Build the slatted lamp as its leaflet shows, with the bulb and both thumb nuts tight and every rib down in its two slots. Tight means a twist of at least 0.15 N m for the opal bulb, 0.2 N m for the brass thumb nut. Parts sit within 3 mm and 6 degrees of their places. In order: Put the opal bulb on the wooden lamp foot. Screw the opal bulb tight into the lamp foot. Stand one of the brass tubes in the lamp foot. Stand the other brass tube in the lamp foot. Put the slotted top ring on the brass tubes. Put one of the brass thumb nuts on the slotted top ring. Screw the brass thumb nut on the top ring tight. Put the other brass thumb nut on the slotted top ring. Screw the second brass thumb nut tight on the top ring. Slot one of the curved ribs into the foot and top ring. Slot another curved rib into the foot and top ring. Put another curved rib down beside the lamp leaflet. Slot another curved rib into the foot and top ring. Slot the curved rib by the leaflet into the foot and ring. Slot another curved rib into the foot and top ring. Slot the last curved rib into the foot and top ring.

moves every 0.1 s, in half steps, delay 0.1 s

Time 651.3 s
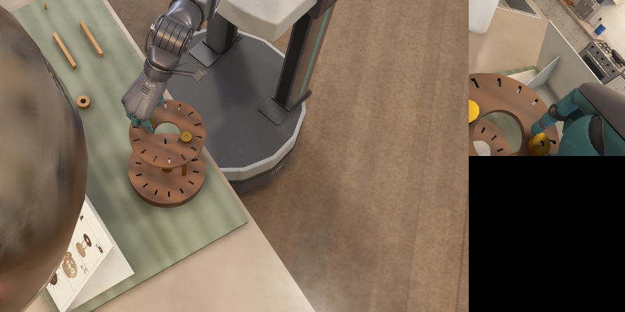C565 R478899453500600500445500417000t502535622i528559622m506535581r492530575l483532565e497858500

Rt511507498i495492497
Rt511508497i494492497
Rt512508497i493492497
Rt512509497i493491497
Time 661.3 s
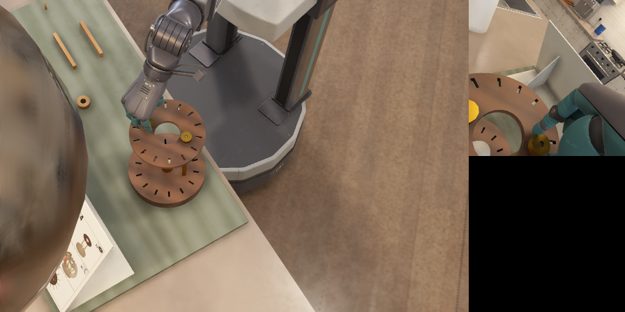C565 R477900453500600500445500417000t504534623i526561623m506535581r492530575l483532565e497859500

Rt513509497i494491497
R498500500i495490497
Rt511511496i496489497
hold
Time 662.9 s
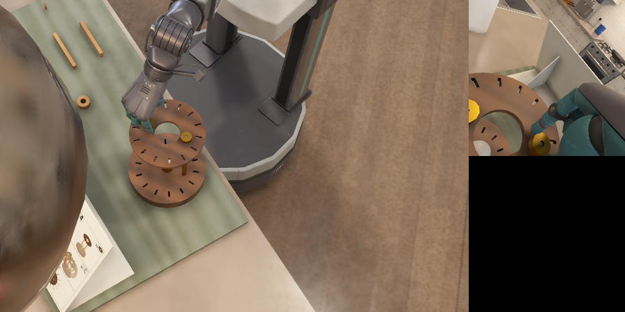C565 R478900453500600500445500417000t502535623i528559622m506535581r492530575l483532565e497859500

Rt510508498i495492498
Rt511508497i495492497
Rt512508497i494492497
Rt512509497i494491497
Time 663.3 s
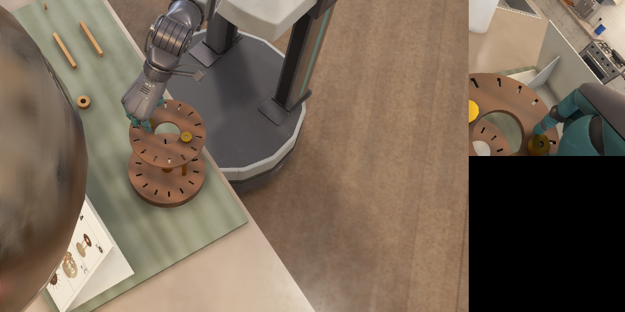C565 R477900453500600500445500417000t505533622i525562623m506535581r492530575l483532565e497859500

Rt512509497i494490497
Rt511510496i495489497
Rt510511496i497489497
Rt505499500i498501500
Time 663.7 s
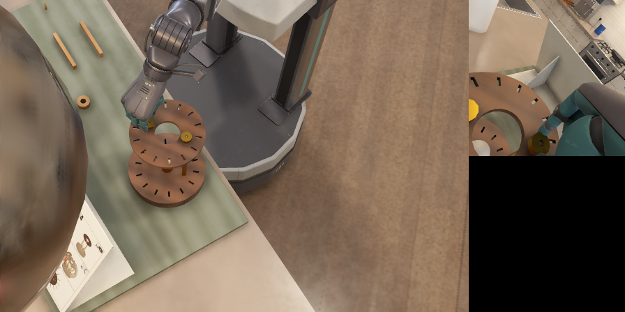C565 R477900453500600500445500417003t511531623i517564622m506535581r492530575l483532565e497859501

Rt503496500i499504500
Rt502495500i500505500
Rt498497500i503503500
Rt492500500i509500500
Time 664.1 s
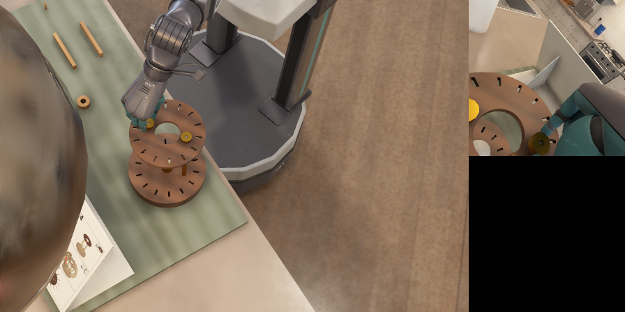C565 R478900453500600500445500417010t514526623i516567622m506535581r492530575l483532565e497859500

Rt487505500i513496500
Rt487508500i513493500
Rt493509499i506492499
Rt502510499i499491499
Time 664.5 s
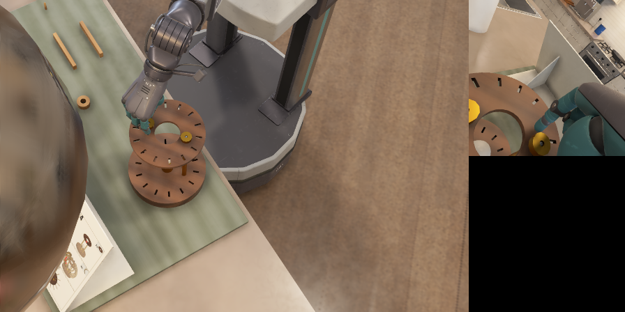C565 R478900453500600500445500417003t500531623i531563623m506535581r492530575l483532565e497859500

Rt508512498i493488497
Rt509512498i493488497
Rt510508499i495491498
Ri495492498
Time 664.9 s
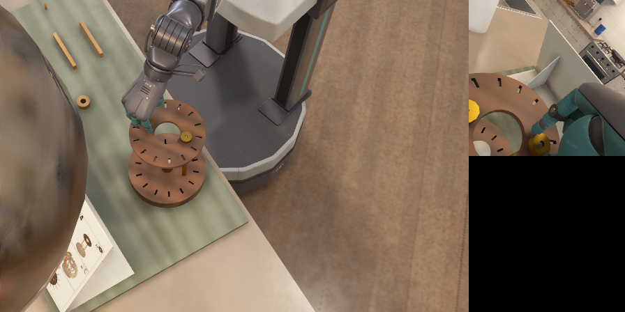C565 R478900453500600500445500417000t502535623i528559622m506535581r492530575l483532565e497859500

Rt511507498i495492498
Rt512508497i494492497
Rt513508497i494492497
Ri494491497
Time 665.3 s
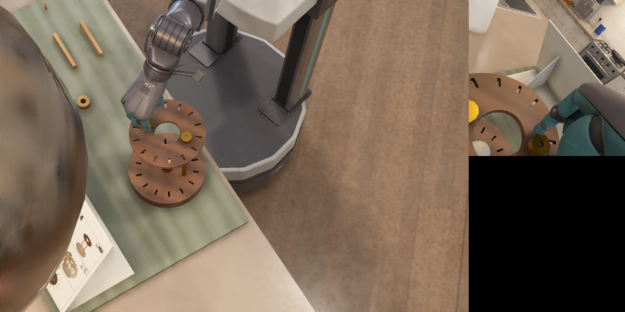C565 R477900453500600500445500417000t505533622i524562623m506535581r492530575l483532565e497859500

Rt512510496i495490497
Ri496489497
hold
Rt504497500i498503500
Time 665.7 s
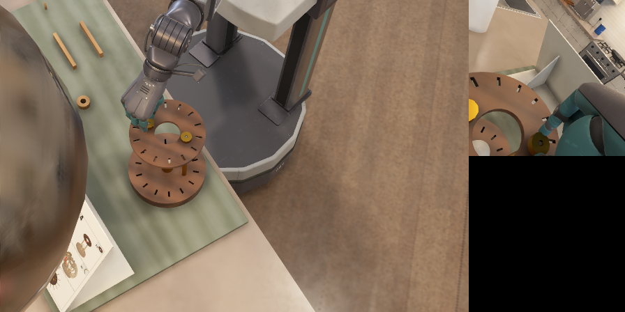C565 R477900454500600500445500417004t512530622i516564622m506535581r492530575l483532565e497859501

Rt502495500i499505500
Rt500495500i501505500
Rt494498500i506502500
Rt488503500i512498500
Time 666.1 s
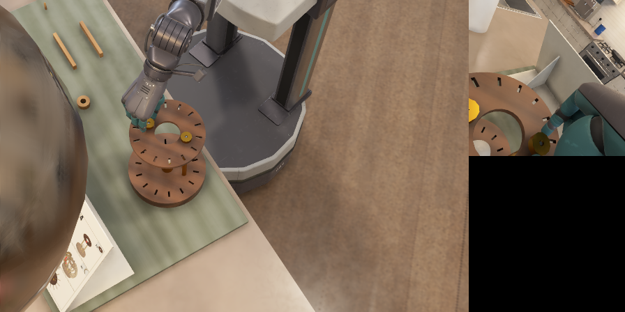C565 R478900453500600500445500417011t512526622i517568622m506535581r492530575l483532565e497859500

Rt486507500i514494500
Rt491509500i510492500
Rt499509499i502491499
Rt506511499i495489498
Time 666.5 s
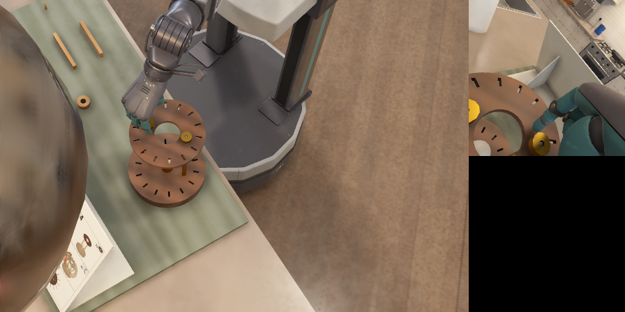C565 R478900453500600500445500417000t500533623i531561622m506535581r492530575l483532565e497859500

Rt510513498i493488497
Rt510508499i494491497
Rt510508499i495492498
Rt511508498i495492498
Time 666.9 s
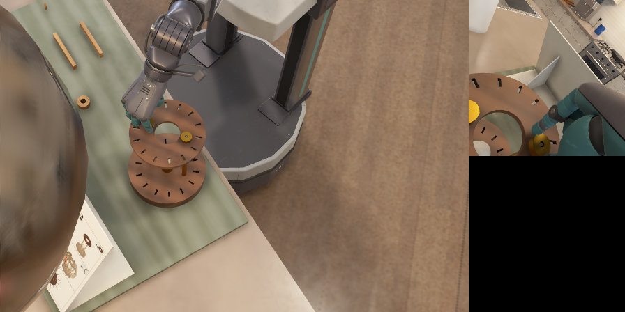C565 R478900453500600500445500417000t502535623i528559622m506535581r492530575l483532565e497859500

Rt511508497i494491497
Rt512508497i494491497
Rt512509497i493491497
Rt512510497i494490497
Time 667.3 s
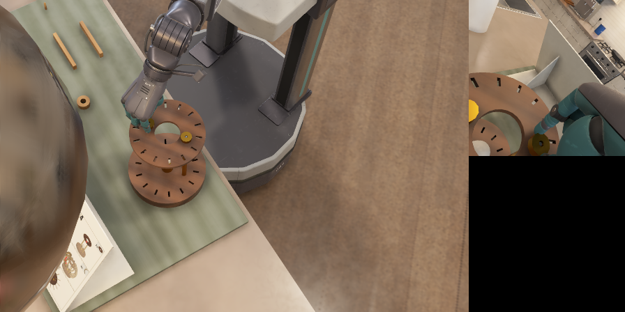C565 R477900453500600500445500417001t506533622i523562623m506535581r492530575l483532565e497859500

Rt511510496i495489497
Rt510511496
Rt504498500i498502500
Rt503495500i500505500
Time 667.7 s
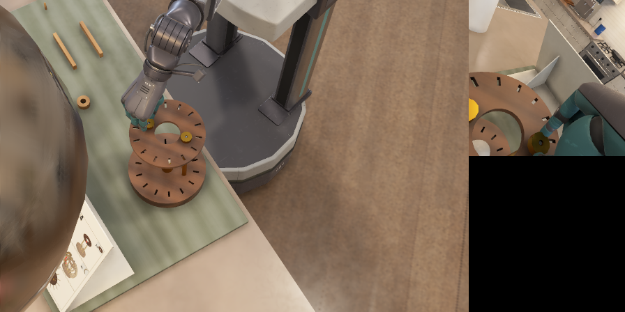C565 R477900454500600500445500417004t513530623i516564622m506534581r492530575l483532565e497859501

Rt501495500
Rt497497500i504503500
Rt490501500i510499500
Rt486506500i513495500
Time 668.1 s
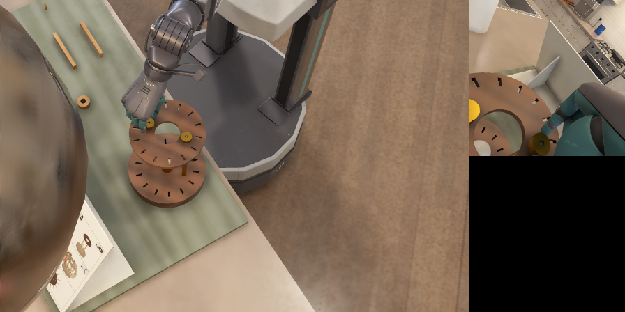C565 R478900453500600500445500417011t512525623i518568623m506535581r492530575l483532565e497859500

Rt487508500i512493500
Rt495509499i505492499
Rt504511499i498490498
Rt509513498i493488497
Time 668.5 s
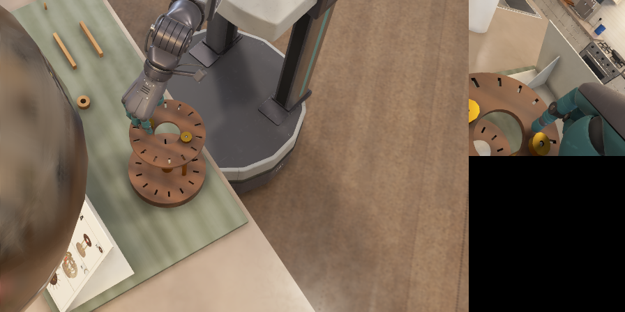C565 R478900453500600500445500417000t499533623i531560622m506535581r492530575l483532565e497859500

Rt511509499
Ri495491498
Rt510508499i495492498
Rt510508498i494491498
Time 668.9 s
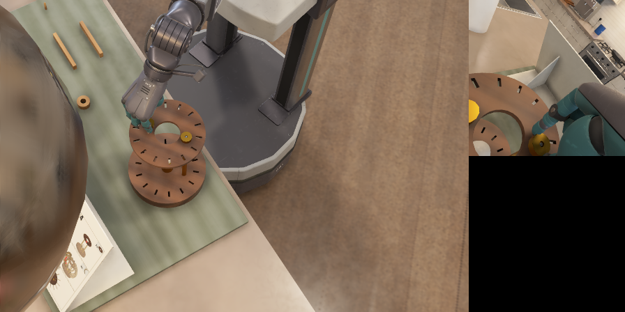C565 R478900453500600500445500417000t503534623i528560622m506535581r492530575l483532565e497859500

Rt511508497i493491497
Rt513508497i494491497
Rt513509496i495491497
Rt512510496i496490497
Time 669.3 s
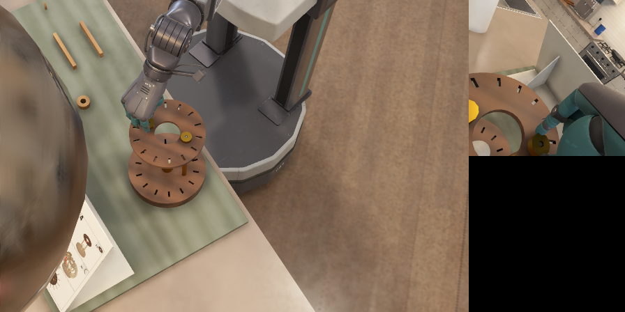C565 R477900453500600500445500417001t507532623i521563623m506535581r492530575l483532565e497859500

Ri496489497
Rt505499500i497501500
Rt503497500i498504500
Rt502495500i500505500
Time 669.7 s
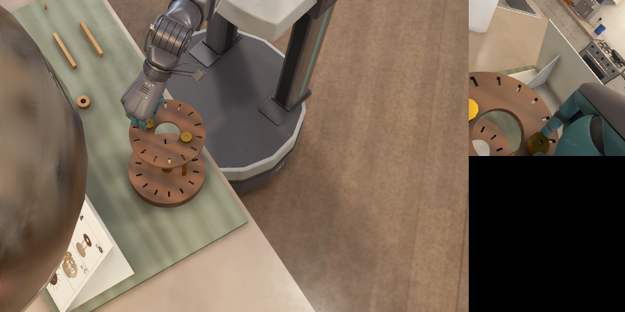C565 R477900454500600500445500417006t513529623i516565623m506535581r492530575l483532565e497859501

Rt499496500i502504500
Rt493499500i508501500
Rt488504500i513497500
Rt486508500i513493500
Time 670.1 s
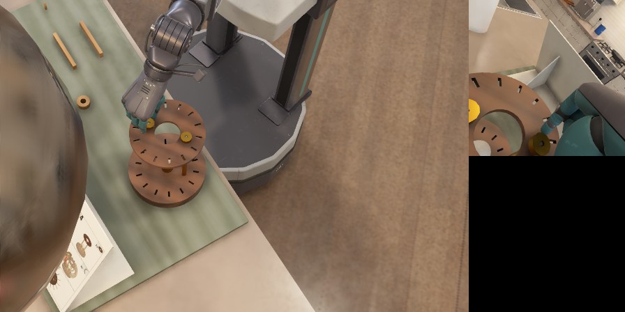C565 R478900453500600500445500417011t510526623i521568623m506535581r492530575l483532565e497859500

Rt492509500i508492500
Rt500510499i500491499
Rt508511498i495488497
Rt510513498i493488497
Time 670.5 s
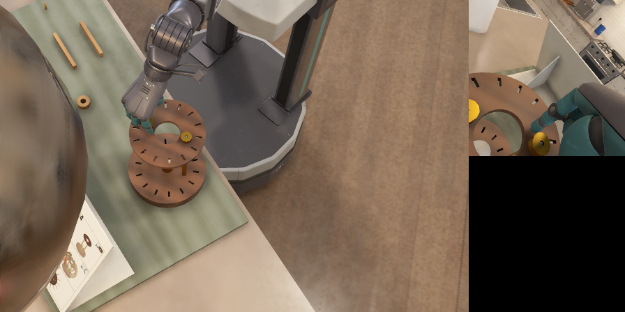C565 R478900453500600500445500417000t500534623i530560622m506535581r492530575l483532565e497859500

Rt510508499i494491498
hold
Rt511508498i495492498
Rt511508497i494492497
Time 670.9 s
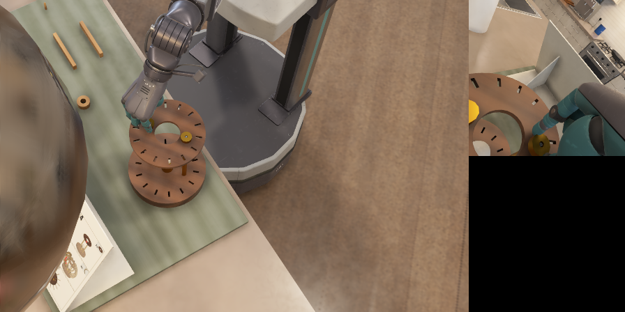C565 R478900453500600500445500417000t502534623i527559622m506535581r492530575l483532565e497859500

Rt513508497i494492497
Rt513509497i494491497
Ri495490497
Rt511511496i496489497
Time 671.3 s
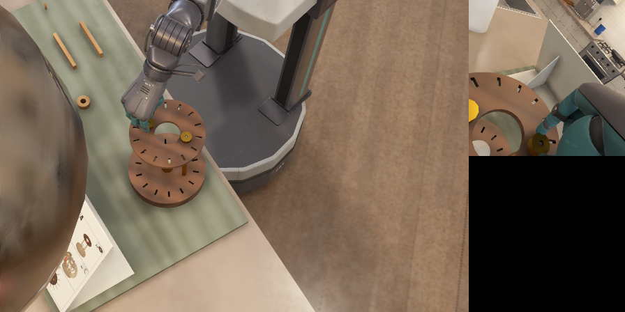C565 R477900453500600500445500417002t508532623i521563623m506535581r492530575l483532565e497859500

hold
Rt505498500i498502500
Rt503495500i499505500
Rt501495500i500505500
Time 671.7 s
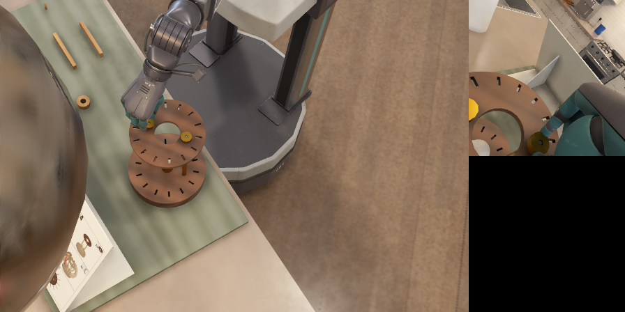C565 R477900454500600500445500417006t513529623i516565623m506535581r492530575l483532565e497859501

Rt496498500i505503500
Rt489502500i511499500
Rt486506500i514494500
Rt489508500i511492500
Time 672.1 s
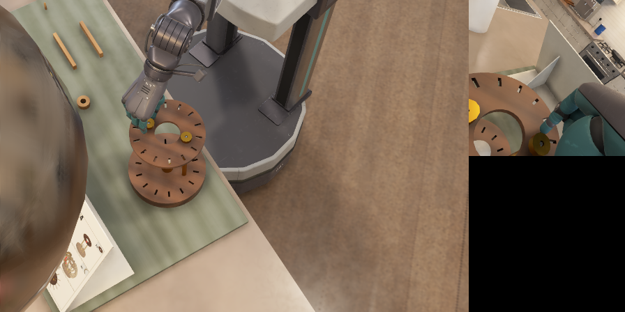C565 R478900453500600500445500417009t507527623i524568623m506535581r492530575l483532565e497859500

Rt496509499i503491499
Rt504511499i496490498
Rt509513498i493488497
Rt510509499i494491498
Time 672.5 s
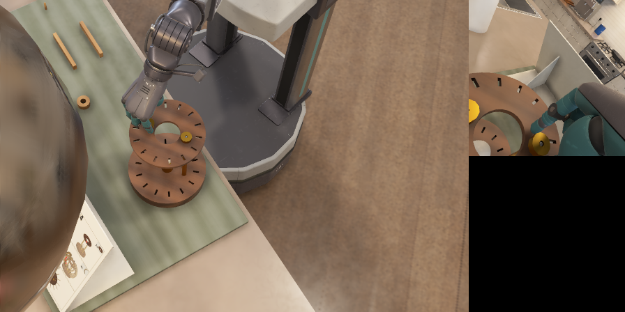C565 R478900453500600500445500417000t501535623i529559622m506535581r492530575l483532565e497859500

Rt510508499
Rt511508498i495492498
Ri494492497
Rt512508497i494492497
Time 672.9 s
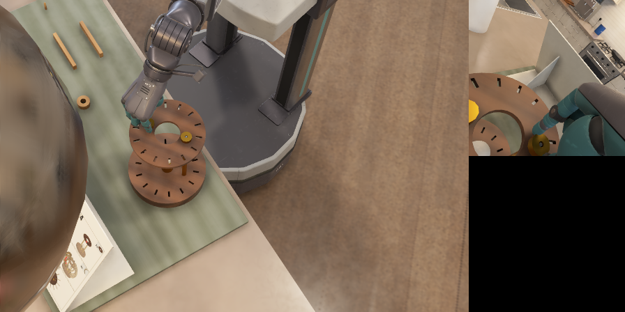C565 R477900453500600500445500417000t504534623i526561623m506535581r492530575l483532565e497859500

Rt512509497i494491497
Rt512509496i495490497
R498500500t511510496i495489497
Rt510511496i497489497
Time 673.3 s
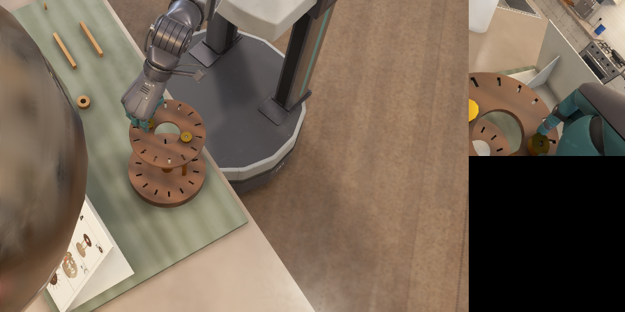C565 R477900453500600500445500417003t509531623i519563623m506535581r492530575l483532565e497859500

Rt505499500i497501500
Rt503496500i499504500
Rt502495500i500505500
Rt498497500i503504500
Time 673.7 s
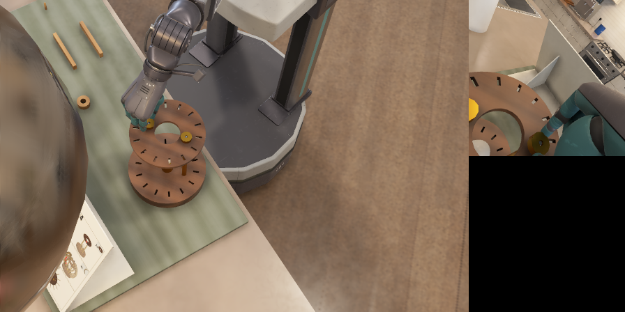C565 R478900453500600500445500417008t513528623i515566623m506535581r492530575l483532565e497859500

Rt492500500i509501500
Rt487505500i513496500
Rt487508500i513493500
Rt493509499i507492499
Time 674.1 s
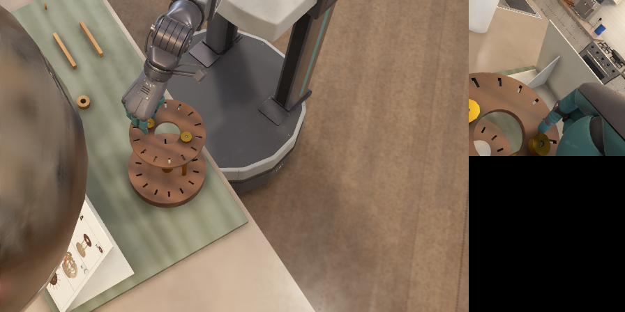C565 R478900453500600500445500417007t504528623i527566623m506535581r492530575l483532565e497859500

Rt502510499i499490498
Rt508512498i493488497
Rt509512498i493488497
Rt510508499i495491498
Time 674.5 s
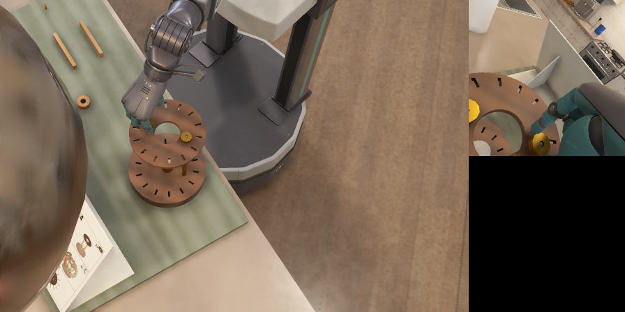C565 R478900453500600500445500417000t501535622i529559622m506535581r492530575l483532565e497859500

Ri495492498
Rt511507498
Rt512508497i494492497
Rt513508497i494492497
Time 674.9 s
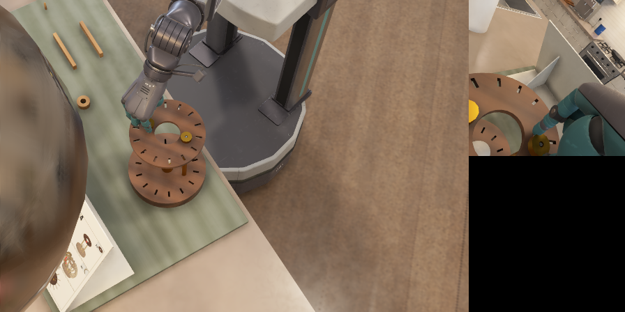C565 R478900453500600500445500417000t503534623i526560622m506535581r492530575l483532565e497859500

Rt513509497i494491497
Rt512510496i495490497
Ri496489497
Rt509512496
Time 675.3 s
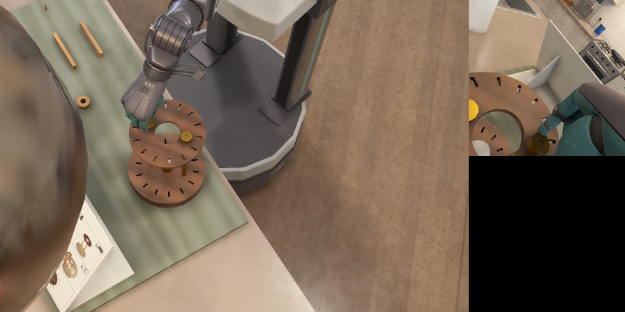C565 R477900453500600500445500417003t510531622i519563623m506535581r492530575l483532565e497859501

Rt504497500i498503500
Rt503495500i499506500
Rt500495500i501505500
Rt494499500i506502500
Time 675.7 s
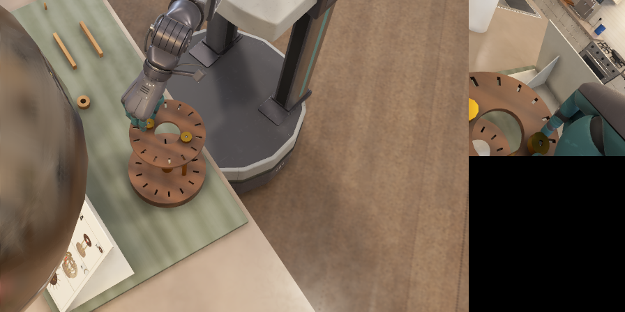C565 R478900453500600500445500417009t514527622i516567622m506535581r492530575l483532565e497859500

Rt488503500i512497500
Rt486507500i514494500
Rt490508500i509492500
Rt499509499i502491499
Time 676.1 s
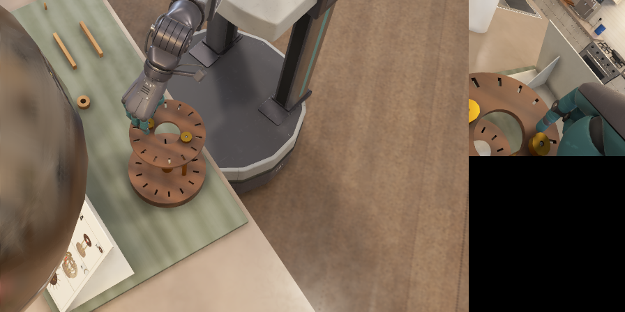C565 R478900453500600500445500417005t501530623i529564623m506535581r492530575l483532565e497859500

Rt506511499i495489498
Rt510513498i493488497
Rt510508499i494491497
Rt510508499i495492498
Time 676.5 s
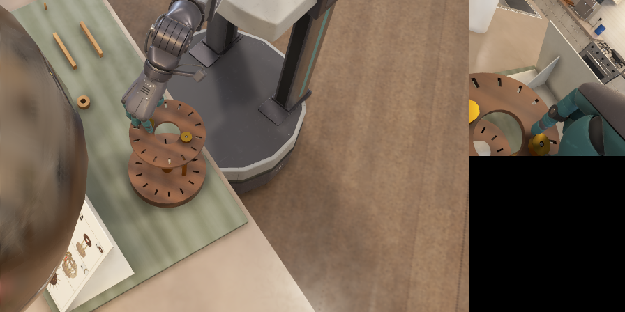C565 R478900453500600500445500417000t501535623i528558622m506535581r492530575l483532565e497859500

Rt511508498i495492498
Rt511508497i494492497
Rt512508497i494491497
Rt512509497i494491497
